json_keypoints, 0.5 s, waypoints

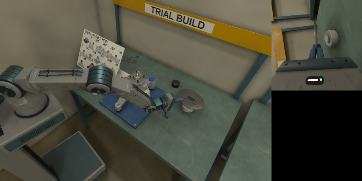R 735 -447 104, 90 -37 -22, -20 10 -97, 5. Base. Camera 94 -734 882, 46 50 -73, 74 -67 1
{"arm": {"points": [627.3, -402.3, 130.9, 737.8, -448.3, 116.2, 732.8, -445.8, 92.0]}, "base": [0.0, 0.0, 0.000]}

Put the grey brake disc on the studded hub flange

{"arm": {"points": [592.7, -416.5, 226.1, 711.4, -397.0, 221.9, 708.9, -396.5, 202.0]}, "base": [0.1, 0.0, 0.000]}
